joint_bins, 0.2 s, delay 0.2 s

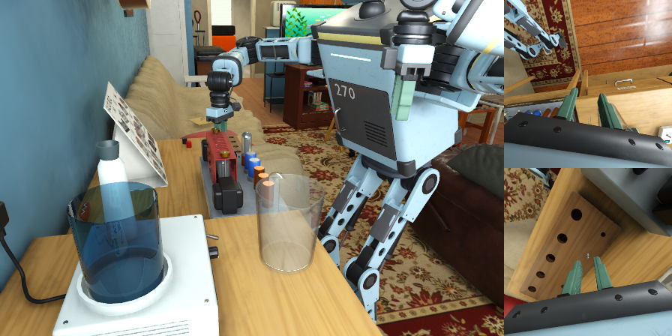R joints 107 65 -102 114 -98 76 -74, 431 -331 78, 0 1 -100, 82 57 0, 22. L joints 130 78 -78 127 -68 111 -161, 330 361 333, 0 0 -100, 57 82 0, 38. Torso joints 448. Base. Camera 869 819 496, -41 -82 -40, -90 44 1

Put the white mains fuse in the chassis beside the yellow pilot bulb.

128 128 128 128 128 127 128 52 128 128 128 128 128 128 128 88 128 128 128 128
